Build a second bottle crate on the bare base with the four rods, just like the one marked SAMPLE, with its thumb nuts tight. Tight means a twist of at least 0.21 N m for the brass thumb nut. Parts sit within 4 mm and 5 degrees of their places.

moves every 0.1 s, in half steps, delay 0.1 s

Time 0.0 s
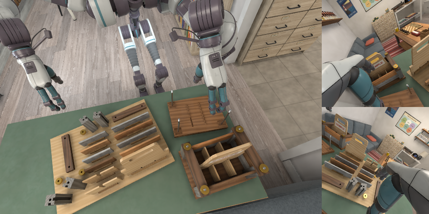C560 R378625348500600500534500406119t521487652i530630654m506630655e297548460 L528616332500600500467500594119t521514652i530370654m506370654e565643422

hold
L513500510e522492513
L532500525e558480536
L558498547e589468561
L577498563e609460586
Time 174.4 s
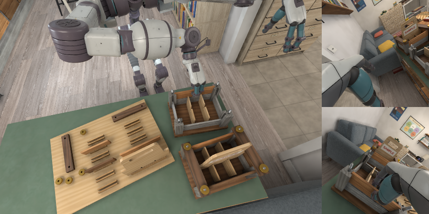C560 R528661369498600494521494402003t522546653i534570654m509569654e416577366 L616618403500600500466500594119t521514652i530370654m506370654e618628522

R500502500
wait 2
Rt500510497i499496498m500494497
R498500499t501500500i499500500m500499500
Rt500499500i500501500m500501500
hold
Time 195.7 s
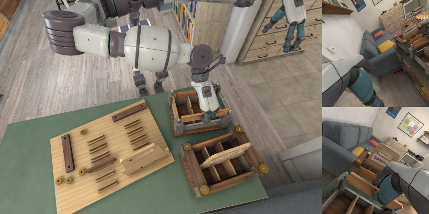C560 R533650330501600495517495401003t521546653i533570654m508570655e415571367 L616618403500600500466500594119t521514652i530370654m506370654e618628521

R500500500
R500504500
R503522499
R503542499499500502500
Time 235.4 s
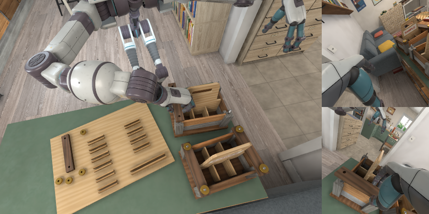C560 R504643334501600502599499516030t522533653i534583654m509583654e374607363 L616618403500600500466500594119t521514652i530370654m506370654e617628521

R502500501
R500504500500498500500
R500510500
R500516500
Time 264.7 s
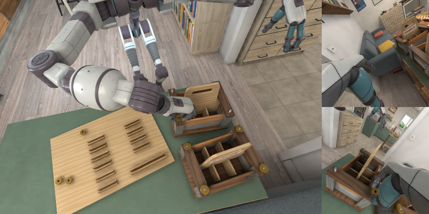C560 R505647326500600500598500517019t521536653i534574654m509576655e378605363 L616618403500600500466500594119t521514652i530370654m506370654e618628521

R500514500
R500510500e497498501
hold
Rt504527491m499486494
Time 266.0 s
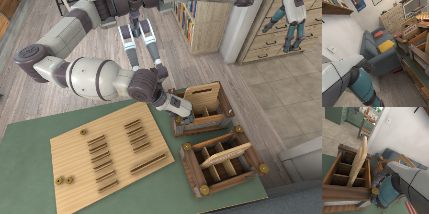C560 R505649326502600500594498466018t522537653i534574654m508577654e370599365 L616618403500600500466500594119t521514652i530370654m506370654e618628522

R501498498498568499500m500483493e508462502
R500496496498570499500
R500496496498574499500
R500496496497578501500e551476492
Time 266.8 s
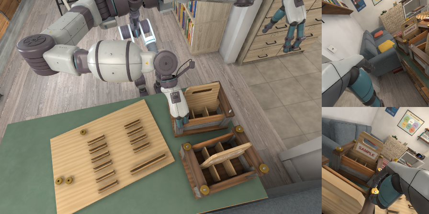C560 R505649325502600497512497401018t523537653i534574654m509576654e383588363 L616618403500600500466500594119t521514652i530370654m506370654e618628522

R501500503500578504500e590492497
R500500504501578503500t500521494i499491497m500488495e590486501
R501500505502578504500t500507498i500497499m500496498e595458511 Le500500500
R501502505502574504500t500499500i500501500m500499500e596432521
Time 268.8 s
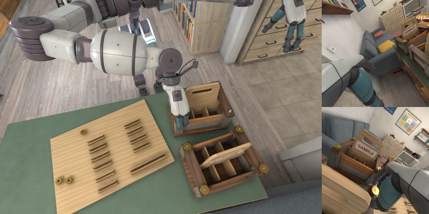C560 R505649326498600496524497403041t522527653i534588655m509588654e389574366 L616618403500600500466500594119t521514652i530370654m506370654e617628522

R496498491499414495500
R498498492500424496500e441528505
R500500493502430497500
R503500495502436497500
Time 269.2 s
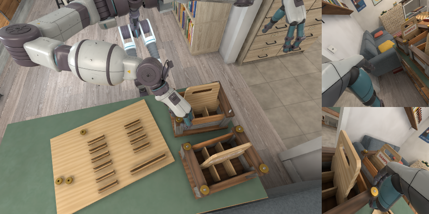C560 R505649325501600495576496435041t522527653i534588655m509588654e373579367 L616618403500600500466500594119t521514652i530370654m506370654e618628522

R502502497504438498500
R502502501504438498500
R501502503504436498500e503586488
R498502503503434499500e515602486
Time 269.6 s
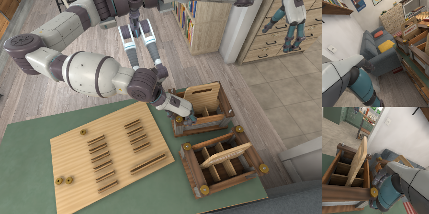C560 R505649325503600497597496477041t522527653i534588655m509588654e370588366 L616618403500600500466500594119t521514652i530370654m506370654e618628522

R498504503501428498500
R501504503502422497500t500502500i500497500m500499501
R502500501502414497500t500506500i500493500m500495501
R502502501503408499500t500509500i500490500m500492500e598524487
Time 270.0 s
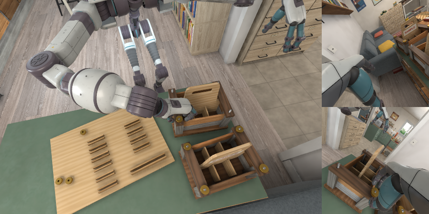C560 R505649326506600500595494532039t522528653i534587655m509588655e376606363 L616618403500600500466500594119t521514652i530370654m506370654e618628522

R502502501501404503500t499511500i500489500m500489500
R503500499500410504500t499511500i500494500m500489500
R503502499498446508500t499498500i500494500m500495500
R502504497497488510500t499502499i500498499m500499499
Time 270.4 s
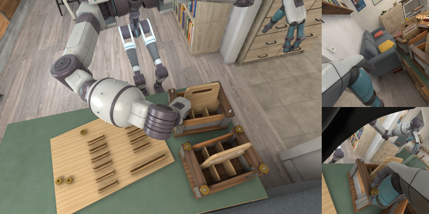C560 R505649326505600503555495583021t523535654i534576655m509577656e398610361 L616618403500600500466500594119t521514652i530370654m506370654e618628521

R499504497498532508500t500515495i499492497m499494496e469488501
R498502499498562503500t502528491i498488495m499488494
R497500501500572500500t503534487i497484494m499484493
R498498503502574497500t504534487i497484494e411492506
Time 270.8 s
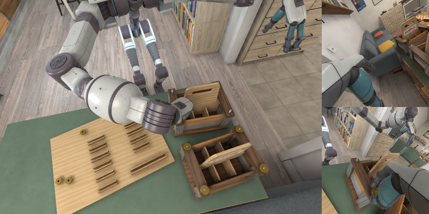C560 R505650326500600500576499565019t521537653i534574654m509577654e395608361 L616618403500600500466500594119t521514652i530370654m506370654e618628522

R500498504502574497500m499483493
R500496504502574497500
R500496504500570496500t506533488e435468513
R501496505500566496500t507532489
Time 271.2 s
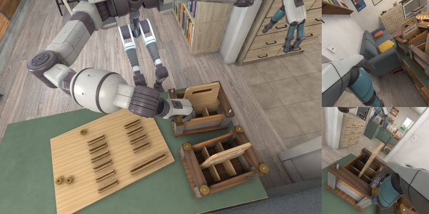C560 R505650326502600501599498515017t519538652i534574654m509577654e378605363 L616618403500600500466500594119t521514652i530370654m506370654e618628521

R501498505501562498500t507530489i497486495m499484493
R501498503501560498500e473456510
R501496503498558499500t507528490i497487495m500485493
R502496501498556499500t507527491m500486494
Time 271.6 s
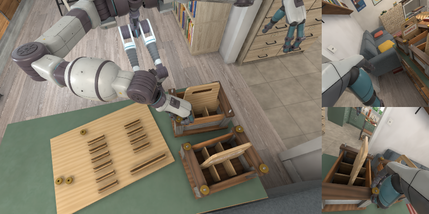C560 R505650326503600500595498469017t520538653i534574654m508577654e370596365 L616618403500600500466500594119t521514652i530370654m506370654e618628522

R503496499500558500500t507526491
R503496499498560499500i497487495e515464502
R503494499497564501500t506526491
R504494498497570501500
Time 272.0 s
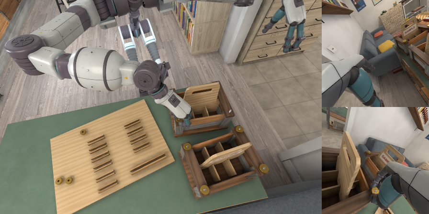C560 R505650326503600499573497431017t522538653i534575654m508576654e370589366 L616618403500600500466500594119t521514652i530370654m506370654e617627522

R504494498498572499500e550476494
R503494499497574501500
R502496501499576502500e573474494
R501496503499576502500
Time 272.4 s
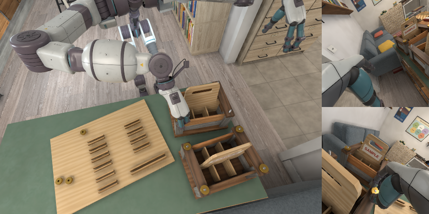C560 R505650326502600498527497404017t522538653i534575654m508576654e380584365 L616618403500600500466500594119t521514652i530370654m506370654e617627522

R502496504500574504500
R504496505500574504500t503519494i498490496m500491496e587490497
R504498505501574503500t501505499i499497499m500497499
R504498505501568503500t500499500i500499500m500501500e582500501
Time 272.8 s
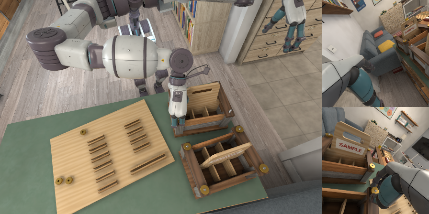C560 R505650326501600498472498404018t522538653i535576654m508577654e396582363 L616618403500600500466500594119t521514652i530370654m506370654e617627522

R503500502502542504500i499500500
R503502499503516502500t500499500
Rt500498500i499500499m500499499
Rt500496500i500503500m500502500
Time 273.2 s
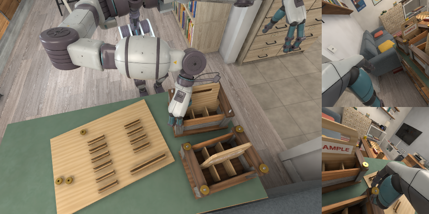C560 R505650326500600500448500415021t522536653i534577655m508579655e406583363 L616618403500600500466500594119t521514652i530370654m506370654e618628521

Rt500492500i500509500m500507500
Rt500492500i500513500m501511500
Ri499509499m501510499
Rt499498500i500503500m501504500
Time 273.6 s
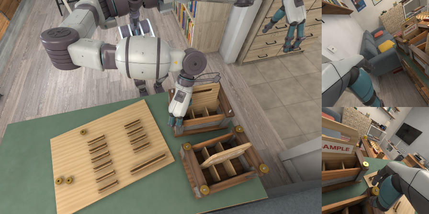C560 R506650326499600500448500415039t522528653i534588655m509587654e407583363 L616618403500600500466500594119t521514652i530370654m506370654e618628522

R500500500500490500500i500499500
R499498502500450500500
R497498505497412501500m500499500e409492501
R493496505496398500500
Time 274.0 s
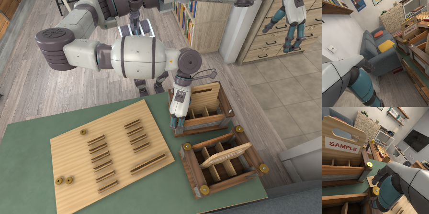C560 R506650326499600500471499404041t521527653i534588654m509589654e403583363 L616618403500600500466500594119t521514652i530370654m506370654e618628522

R494494503497396498500e385508507
R495498497498400496500
R496496491496404495500e405524512
R496498491499414495500e426526508
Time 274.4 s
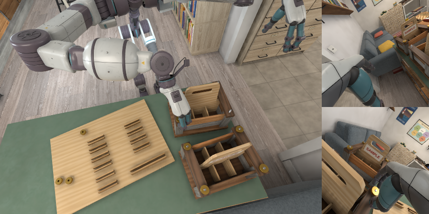C560 R505649326499600496545496411041t521527653i534588654m509589654e381584365 L616618403500600500466500594119t521514652i530370654m506370654e617627522

R499496490500426496500e448512509 Le500502496
R500498493502432497500e467508504
R500500496502436497500
R501500498502438497500
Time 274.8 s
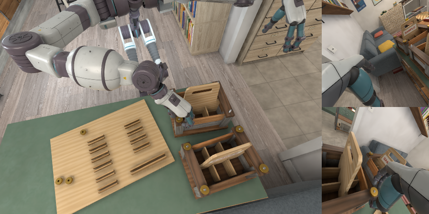C560 R505649325502600496585496448041t521527653i534588654m509589654e370586366 L616618403500600500466500594119t521514652i530370654m506370654e618628521

R500504500504438498500
R500504500503436499500
R501504503503434499500e528550488
R500502504504430498500
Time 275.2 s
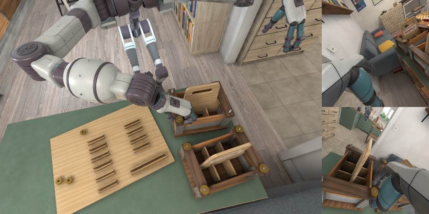C560 R505649325504600498600496493041t521527653i534588654m509589654e370596365 L616618403500600500466500594119t521514652i530370654m506370654e618628522

R501500503502422497500
R502502501501414498500e577538487
R502502501500408500500t500502500i500498500m500497500
R502500501501402503500t500506500i500494500m500494500e624508489
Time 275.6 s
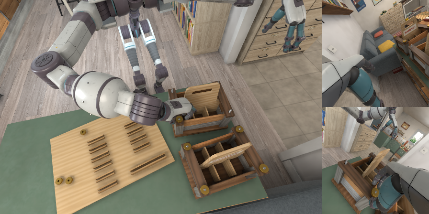C560 R505649326507600501586494551041t521527653i534588654m509589654e381606362 L616618403500600500466500594119t521514652i530370654m506370654e618628522

R502502501501396503500t500509500i500491500m500491500
R503496499500394504500t500511500i500489500m500489500e649484506
R504498498498416508500t500503500m500493500
R504500498495456509500t500505498i499500499m500500499
